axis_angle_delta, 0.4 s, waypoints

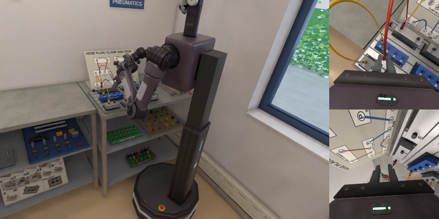R 635 -80 1026, 53 57 -63, -82 15 -56, 22. L 481 113 988, 56 11 -82, 19 -98 0, 12. Base. Camera -458 1032 1612, 43 -75 -51, -82 -56 14

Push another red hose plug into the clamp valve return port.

right position: -1.6 -10.9 0.0; rotation: -0.62 -0.70 0.36 25.3
left position: 3.9 -0.9 -0.9; rotation: 0.04 -0.09 1.00 2.4; gripper: 0.0
base: 0.0 0.0 0.0
